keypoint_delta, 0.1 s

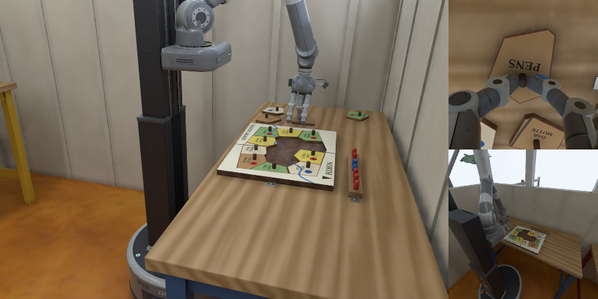R 342 481 1535, 0 100 0, -37 0 -93, 7, tips 0 -17 175, 30 118 163, 0 13 178, -30 114 166. Base. Camera 517, 0 39 92, 100 -1 0

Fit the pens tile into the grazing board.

R500489500497499493502499507t500510496i500492506m500483493r500494504
